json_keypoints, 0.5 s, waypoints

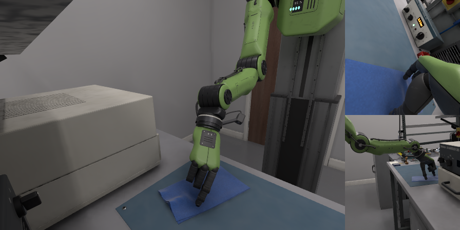R 648 -34 880, 17 -23 -96, 78 63 -1, 52, tips 15 2 125, 15 93 126, 7 43 74, -10 41 66. Camera 915 188 1182, -63 -71 -32, -73 68 -7
{"arm": {"points": [627.4, -7.1, 995.2, 620.2, -56.9, 880.5, 675.9, -12.0, 879.9], "thumb": [15.3, 1.7, 124.5], "index": [14.8, 93.4, 125.8], "middle": [6.6, 43.1, 74.3], "ring": [-9.6, 40.7, 66.3]}}

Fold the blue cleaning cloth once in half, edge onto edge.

{"arm": {"points": [631.4, -14.3, 992.5, 619.1, -55.6, 875.7, 673.9, -18.1, 875.5], "thumb": [15.3, 5.1, 124.5], "index": [15.2, 89.4, 125.8], "middle": [6.6, 43.2, 74.4], "ring": [-9.6, 40.7, 66.4]}}
